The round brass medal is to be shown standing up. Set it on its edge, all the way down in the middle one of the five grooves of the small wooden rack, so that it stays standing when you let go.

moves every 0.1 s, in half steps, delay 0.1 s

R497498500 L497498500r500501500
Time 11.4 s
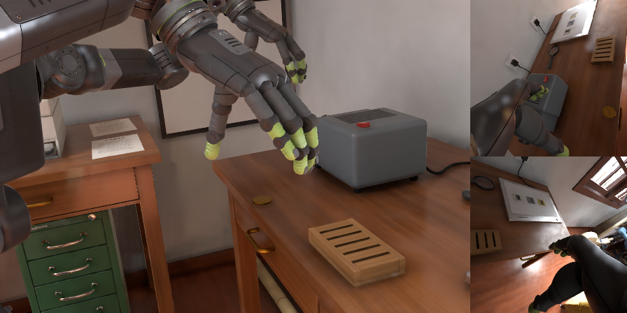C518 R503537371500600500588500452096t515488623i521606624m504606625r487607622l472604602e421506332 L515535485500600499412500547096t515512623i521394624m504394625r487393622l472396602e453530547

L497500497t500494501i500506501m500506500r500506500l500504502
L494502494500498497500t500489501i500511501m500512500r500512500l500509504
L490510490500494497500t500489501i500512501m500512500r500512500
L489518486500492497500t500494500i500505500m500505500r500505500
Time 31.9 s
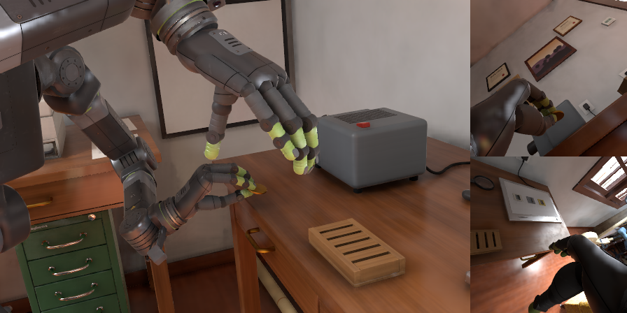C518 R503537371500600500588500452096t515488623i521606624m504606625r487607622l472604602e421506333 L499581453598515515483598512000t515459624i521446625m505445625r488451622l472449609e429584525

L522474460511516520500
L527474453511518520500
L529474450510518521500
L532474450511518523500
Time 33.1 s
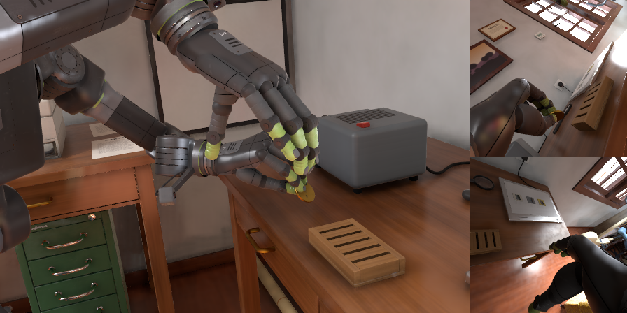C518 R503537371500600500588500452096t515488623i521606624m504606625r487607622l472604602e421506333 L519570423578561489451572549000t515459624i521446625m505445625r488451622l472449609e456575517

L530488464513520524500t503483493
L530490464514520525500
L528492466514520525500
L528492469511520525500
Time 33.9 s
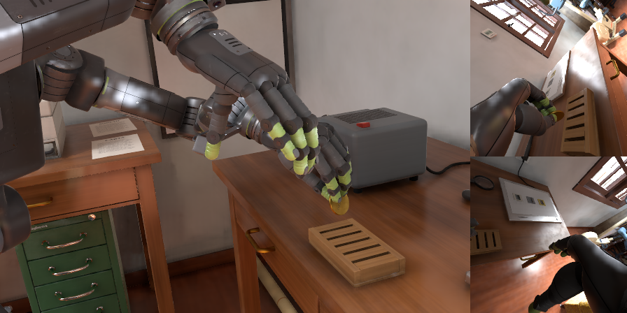C518 R503537371500600500588500452096t515488623i521606624m504606625r487607622l472604602e421506332 L530568410550585485448544574000t516459624i521446625m505445625r488451622l472449609e475558508

L514500486511518523500
L513502487510516521500
L510502487510516521500
L507504490511516520500
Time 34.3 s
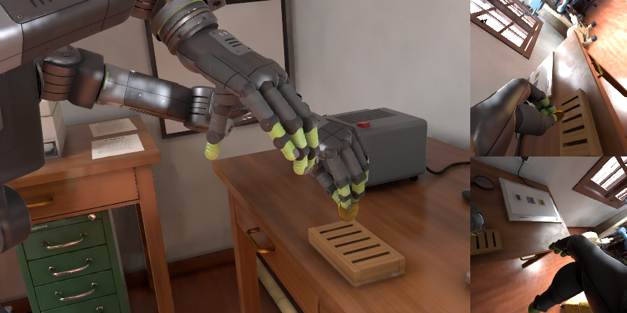C518 R503537371500600500588500452096t515488623i521606624m504606625r487607622l472604602e421506332 L534569407533593487453529583000t516459624i521446625m505445625r488451622l472449609e480552503

L506502491510516518500
L504502493510514518500
L503502494509514517500
L500502494507514516500
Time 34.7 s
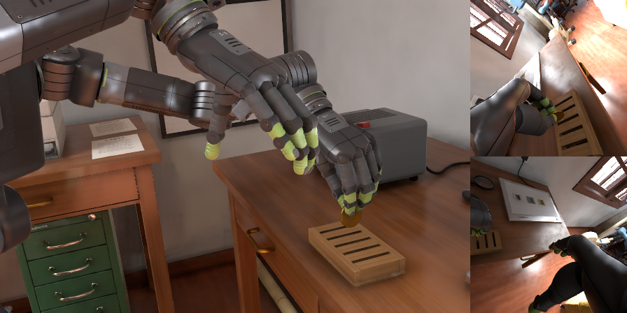C518 R503537371500600500588500452096t515488623i521606624m504606625r487607622l472604602e421506332 L535571405516598492460514591000t516459624i521446625m505445625r488451622l472449609e483548496

L500502494509512514500
L501502496509510514500
L500502497507510513500
L500500497506508508500
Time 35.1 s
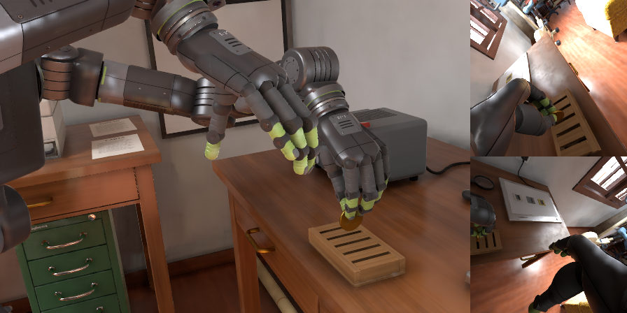C518 R503537371500600500588500452096t515488623i521606624m504606625r487607622l472604602e421506332 L535572404505600496468505594000t516459624i521446625m505445625r488451622l472449609e485546490

L500500497503504506500
hold
hold
hold
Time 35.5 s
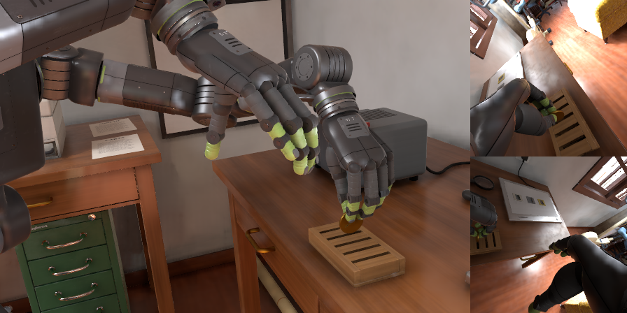C518 R503537371500600500588500452096t515488623i521606624m504606625r487607622l472604602e421506332 L536573404500600499471501596000t516459624i521446625m505445625r488451622l472449609e486545487

hold
L497498500
L497498500500502500500
L497500500499502499500
L497502500496502499500t502484494i499512495
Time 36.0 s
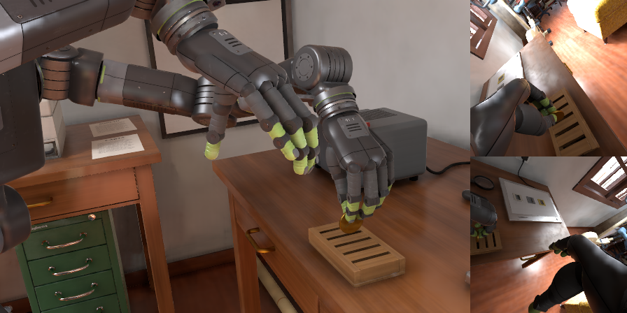C518 R503537371500600500588500452096t515488623i521606624m504606625r487607622l472604602e421506332 L536573404500600498472501596000t516459624i521446625m505445625r488451622l472449609e486545487

L499504501494500497500
L499504501493502499500
L499504501493502499500e499504510
L497504500494502497500
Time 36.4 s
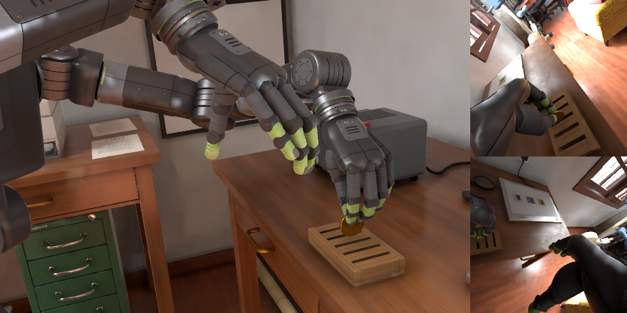C518 R503537371500600500588500452096t515488623i521606624m504606625r487607622l472604602e421506332 L536574404501600494473506596000t516459624i521446625m505445625r488451622l472449609e485546489

L497502500494502497500
L497502500
L497500500497500500500
L496500499497500500500
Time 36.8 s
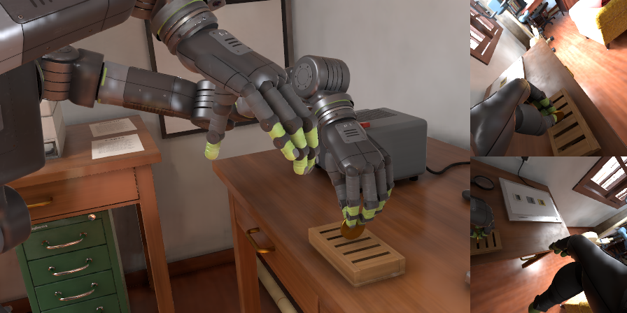C518 R503537371500600500588500452096t515488623i521606624m504606625r487607622l472604602e421506332 L536575404502600491474509596000t516459624i521446625m505445625r488451622l472449609e485547491

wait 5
L497496500
hold
hold
hold
L497498497
hold
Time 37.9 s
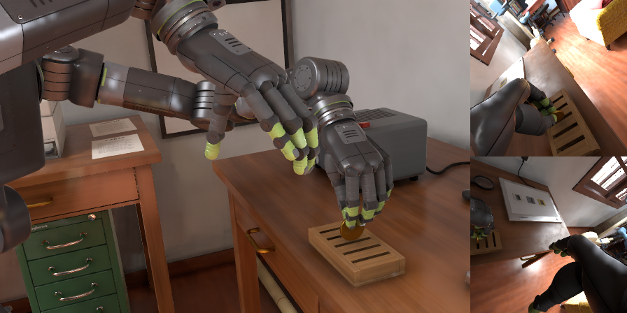C518 R503537371500600500588500452096t515488623i521606624m504606625r487607622l472604602e421506332 L536576404502599490474510596000t516459624i521446625m505445625r488451622l472449609e485548492

L497500497
hold
L497502500
L496502501
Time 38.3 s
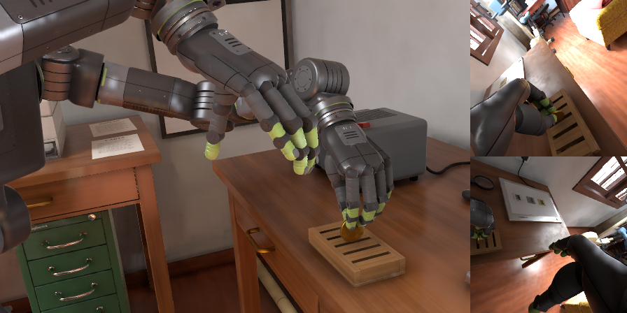C518 R503537371500600500588500452096t515488623i521606624m504606625r487607622l472604602e421506332 L536576404502599490474510596000t516459624i521446625m505445625r488451622l472449609e485548491

L496504501
L497504500
L499504499
L499504499
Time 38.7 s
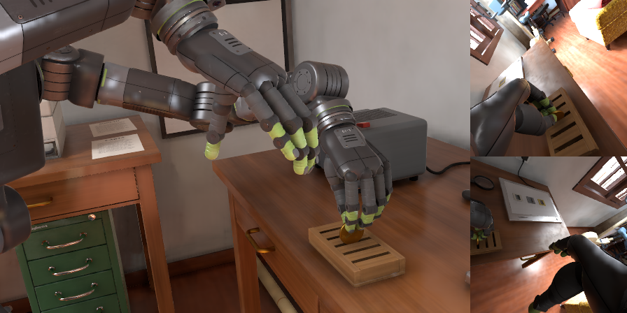C518 R503537371500600500588500452096t515488623i521606624m504606625r487607622l472604602e421506332 L536578404502599490474510596000t516459624i521446625m505445625r488451622l472449609e484549492

L499504499
L497504500
L497504500
L497502500
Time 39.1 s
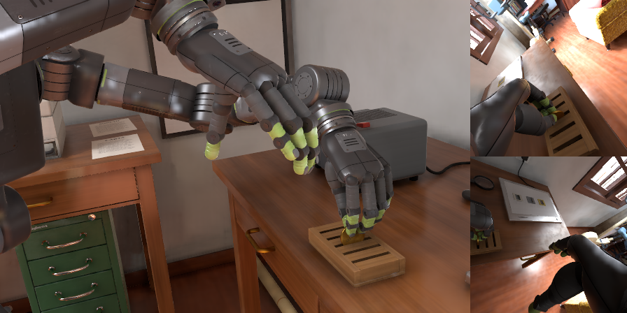C518 R503537371500600500588500452096t515488623i521606624m504606625r487607622l472604602e421506332 L536579404502599490474510596000t516459624i521446625m505445625r488451622l472449609e484549492

L496502499
L496502499
L497502500
hold
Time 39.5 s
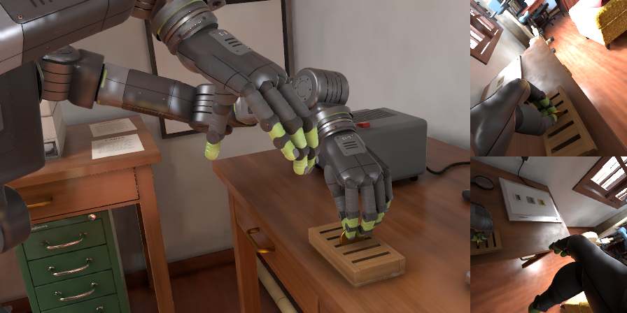C518 R503537371500600500588500452096t515488623i521606624m504606625r487607622l472604602e421506332 L535580404502599490474510596000t516459624i521446625m505445625r488451622l472449609e484550492

L499498499
L499498499
hold
L497500500
hold
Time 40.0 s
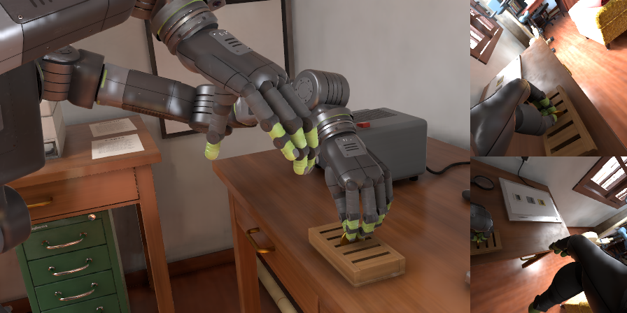C518 R503537371500600500588500452096t515488623i521606624m504606625r487607622l472604602e421506332 L536581404502599490474510596000t516459624i521446625m505445625r488451622l472449609e484550491

L497500500
hold
L497500500
hold
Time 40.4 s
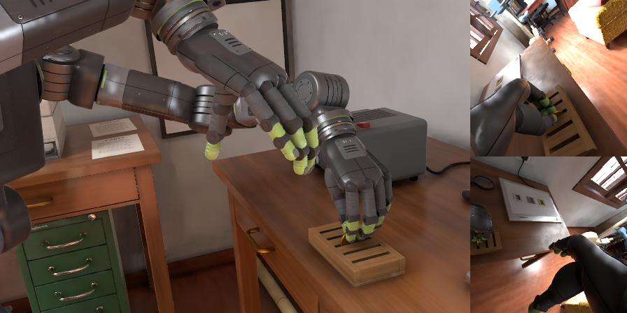C518 R503537371500600500588500452096t515488623i521606624m504606625r487607622l472604602e421506332 L536581404502599490474510596000t516459624i521446625m505445625r488451622l472449609e484550492

hold
L499498499
hold
L497500497
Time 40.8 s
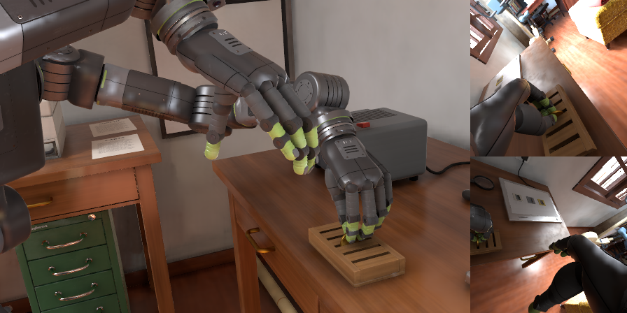C518 R503537371500600500588500452096t515488623i521606624m504606625r487607622l472604602e421506332 L536582404502599490474510596000t516459624i521446625m505445625r488451622l472449609e484550492

hold
hold
hold
Lt501492497i500506497m500504498
Lt500501500i500501500m500501500
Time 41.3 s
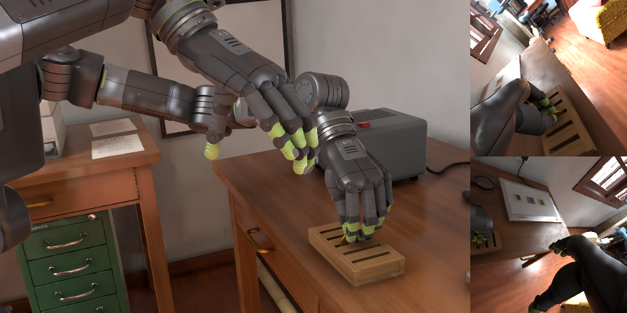C518 R503537371500600500588500452096t515488623i521606624m504606625r487607622l472604602e421506332 L536582403502599490474510596000t516459624i521446625m505445625r488451622l472449609e484550491

Li500499500m500499500r500499500l500499500
Lt500501500i500498500m500498500r500498500l500498500
Lt500501500i500498500m500497500r500497500l500497500
Lt500502500i500497500m500497500r500496500l500496500
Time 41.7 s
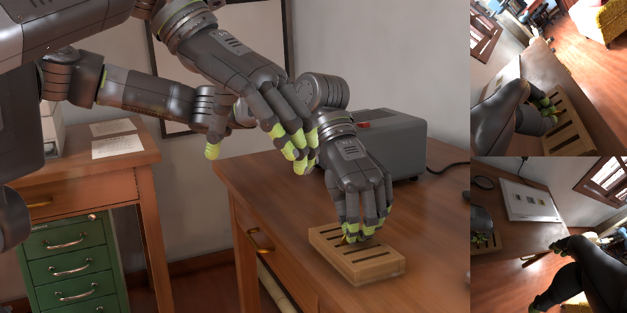C518 R503537371500600500588500452096t515488623i521606624m504606625r487607622l472604602e421506332 L536582403502599490474510596002t515462624i521444625m505444625r488450622l472448609e484550491

Lt500509500i500492500m500492500r500489500l500490500
Lt500514500i500487500m500487500r500485500l500482500
Lt500516500i500487500m500487500r500482500l500486500
Lt500514500r500488500l500490500
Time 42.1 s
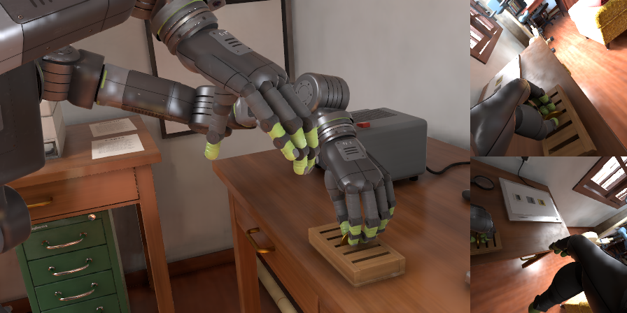C518 R503537371500600500588500452096t515488623i521606624m504606625r487607622l472604602e421506332 L536582403502599490474510596018t515469624i521436625m504436625r488439622l472437609e484550491

Lt500507500l500494500
hold
hold
hold
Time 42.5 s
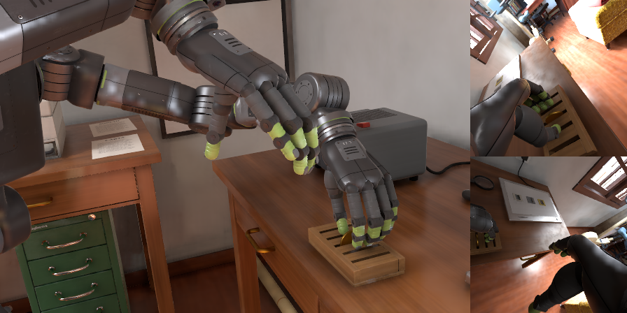C518 R503537371500600500588500452096t515488623i521606624m504606625r487607622l472604602e421506332 L536582403502599490474510596036t515479624i521428625m504427625r487427622l472425609e484550491

Lt499502501
hold
L499496501
L499496501
L499492501t499503500
L497488500
L496480499t500501500
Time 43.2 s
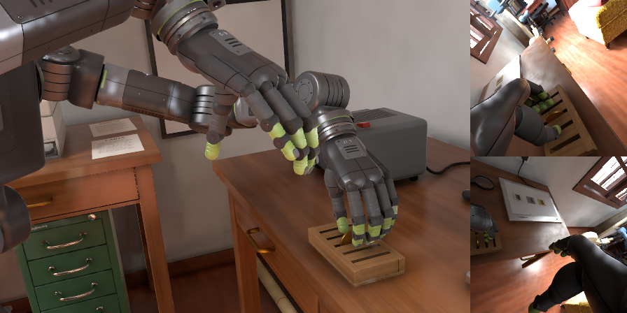C518 R503537371500600500588500452096t515488623i521606624m504606625r487607622l472604602e421506332 L536581404502599490474510596038t515480625i521428625m504427625r487427622l472425609e484550491

L494472500t500498500
L496462501
L494456500
L496450499
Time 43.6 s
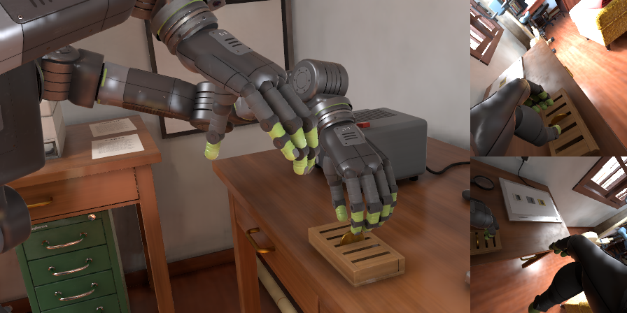C518 R503537371500600500588500452096t515488623i521606624m504606625r487607622l472604602e421506332 L535575404502599490474510596037t515479625i521428625m504427625r487427622l472425609e484548492

L496446499
L493446501
L489450503
L486456509
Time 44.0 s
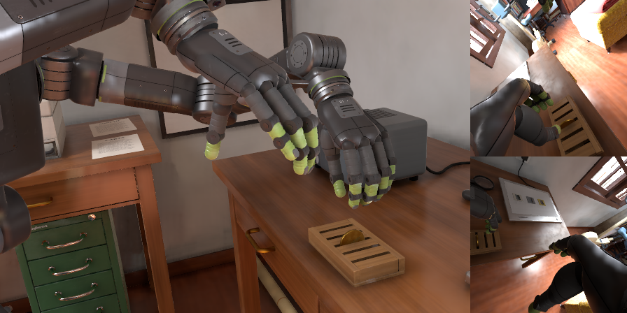C518 R503537371500600500588500452096t515488623i521606624m504606625r487607622l472604602e421506332 L535565404502599490474510596036t515479625i521428625m504427625r488427622l472425609e486544491

L482460513
L477466517
L475468520
L472470520
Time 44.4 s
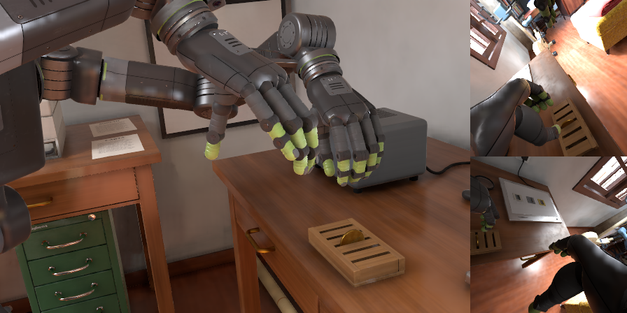C518 R503537371500600500588500452096t515488623i521606624m504606625r487607622l472604602e421506332 L531558407502599490474510596036t515479625i521428625m504427625r488427622l472425609e486542494

L472472520e497488525
L470478519
L473484519
L479490516
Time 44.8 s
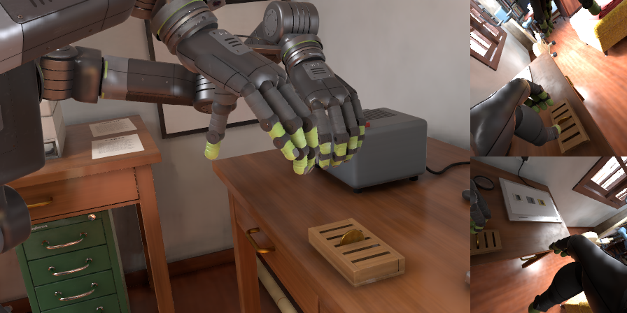C518 R503537371500600500588500452096t515488623i521606624m504606625r487607622l472604602e421506332 L526553411502599490474511596036t515479625i521428625m504427625r488427622l472425609e485540499

L484492510
L492494506
hold
hold
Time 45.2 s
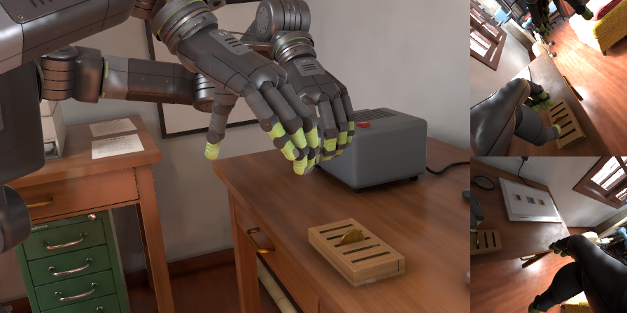C518 R503537371500600500588500452096t515488623i521606624m504606625r487607622l472604602e421506332 L523552414502599490474510596036t515479625i521428625m504427625r488427622l472425609e485539503

hold
hold
hold
hold
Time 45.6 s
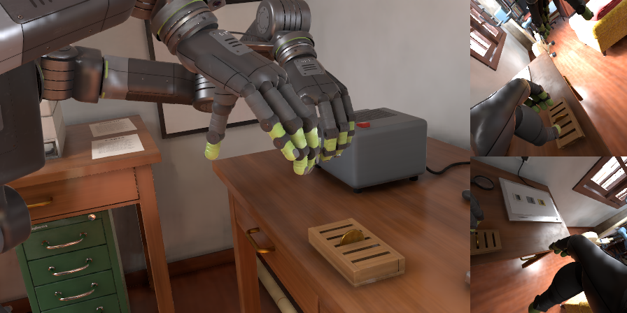C518 R503537371500600500588500452096t515488623i521606624m504606625r487607622l472604602e421506332 L523552414502599490474510596036t515479625i521428625m504427625r488427622l472425609e485539503

hold
hold
hold
hold
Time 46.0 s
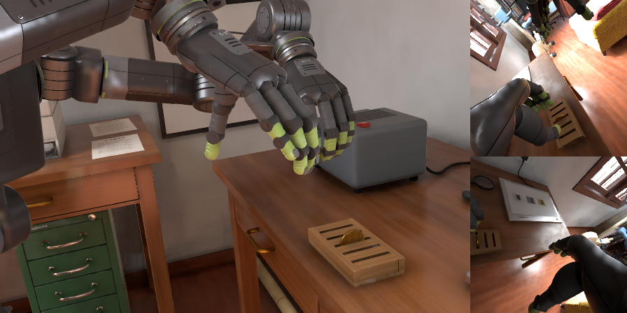C518 R503537371500600500588500452096t515488623i521606624m504606625r487607622l472604602e421506332 L523552413502599490474510596036t515479625i521428625m504427625r488427622l472425609e485539503

done
